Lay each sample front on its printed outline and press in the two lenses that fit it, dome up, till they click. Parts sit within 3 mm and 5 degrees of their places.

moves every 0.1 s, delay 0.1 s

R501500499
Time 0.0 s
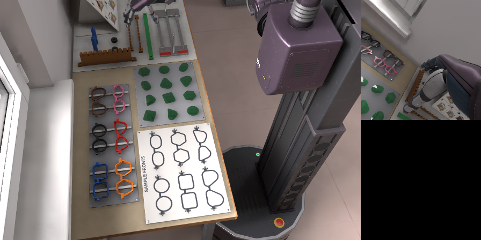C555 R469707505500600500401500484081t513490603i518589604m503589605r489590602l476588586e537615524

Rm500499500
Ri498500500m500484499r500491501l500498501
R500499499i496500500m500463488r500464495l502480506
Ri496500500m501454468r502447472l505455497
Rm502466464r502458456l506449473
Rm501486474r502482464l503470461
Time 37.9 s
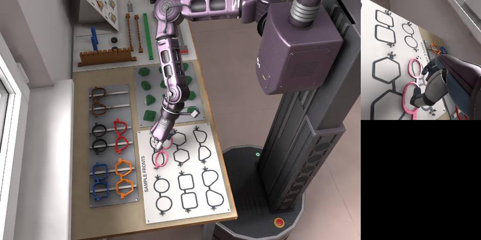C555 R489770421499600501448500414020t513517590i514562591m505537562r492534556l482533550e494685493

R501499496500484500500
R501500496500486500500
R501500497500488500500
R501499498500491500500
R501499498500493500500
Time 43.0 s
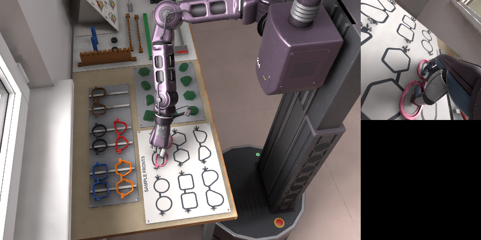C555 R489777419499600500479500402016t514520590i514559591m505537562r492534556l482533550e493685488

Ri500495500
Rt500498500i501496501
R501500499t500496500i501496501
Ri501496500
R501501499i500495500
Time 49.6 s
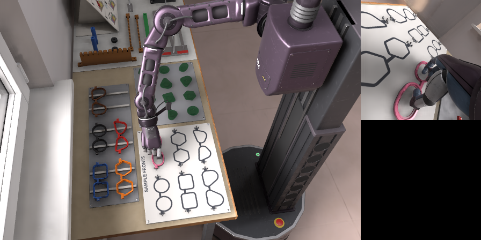C555 R482777418500600501522501402024t513514591i514564591m505537561r492534555l482533549e493681477

Rm500500501
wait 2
R500499499
R500497499
R501495499
R501493499
R501490499e500494506
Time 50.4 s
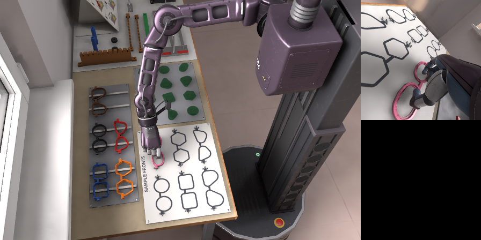C555 R482776418500600501522501402023t514514591i513564591m505537562r492534555l482533550e493680477

R501487499
R501488500
R500490500
hold
R501497499
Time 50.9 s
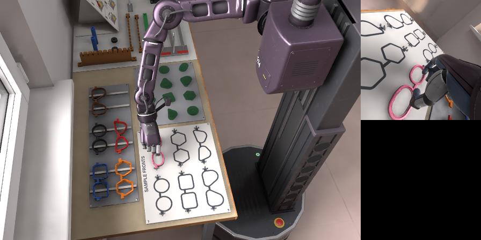C555 R482770418500600501522501402023t514514591i513564591m505537562r492534555l482533550e493675479

hold
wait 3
R500500500 B500500501
R500500502500501500500 B500500503
R500500503 B500499504
R500499503500501500500 B500499505
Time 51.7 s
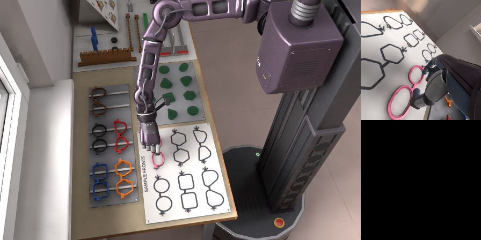C555 R482770418500600501522501402023t514514591i513564591m505537562r492534555l482533550e492675479

R500499504500501500500 B500499507
R499499505500502500500 B499499509
R499500506500502500500 B499499510
R499500507500502500500 B499499510
R499500508500503500500 B500499512
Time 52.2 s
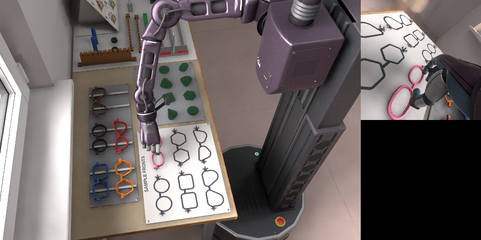C555 R482770418500600501522501402023t514514591i513564591m505537562r492534555l482533550e491675479

R498499508500503500500 B500498513
R497499509500503501500 B499498515
R497500511500503501500 B499498515
R498500511500504500500 B499498517
R497499512500504500500 B499498518
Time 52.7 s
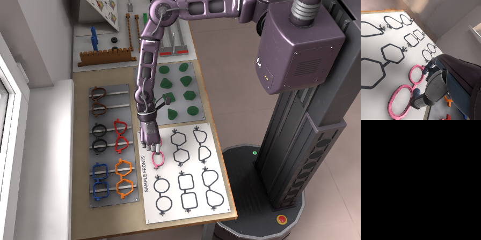C555 R482770418500600500522501402023t514514591i513564591m505537562r492534555l482533550e490674480

R497500512500504500500 B499498518
R497499513500504500500 B500497519
R497500513501504500500 B500497521
R496499515501504500500 B499497522
R496500515500505500500 B499498522
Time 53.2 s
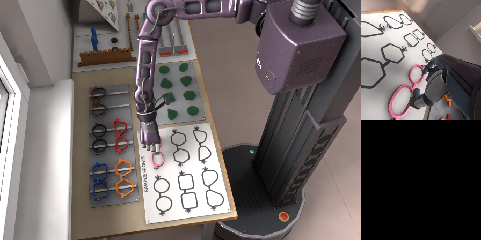C555 R481770418500600501522501402023t514514591i513564591m505537562r492534555l482533550e487674480

R497499515500505500500 B499498522
R496500515500505500500 B499497523
R496499516500505500500 B499497523
R496500517500505500500 B499497524
R496499517500505500500 B499497525
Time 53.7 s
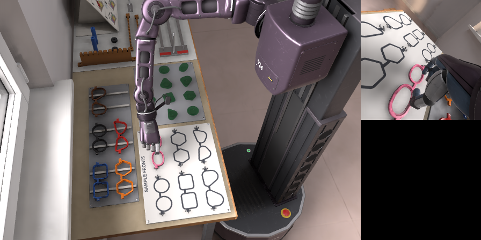C555 R481770418500600500521500402023t514514591i513564591m505537562r492534555l482533550e485673480

R496500516500505500500 B499497525
R496500517500505500500 B499497525
R496500517501505500500 B499497525
R496499517501505500500 B498496525
R495499517500506500500 B498497525
